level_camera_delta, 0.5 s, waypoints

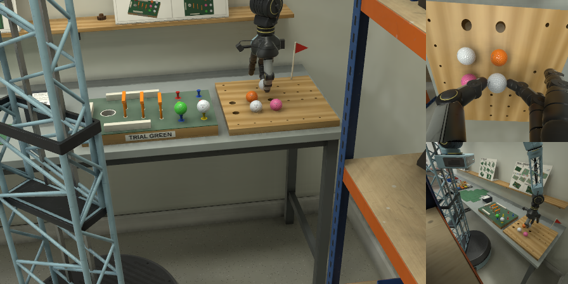R 158 760 1741, 0 100 1, -12 0 99, 38, tips 0 -32 176, 30 104 173, 0 29 177, -30 98 175. Base. Camera 832, -2 50 87, 100 3 0

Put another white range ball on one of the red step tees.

R389470465499500501486t500508498i500499500m500488497r500497500 B500500500
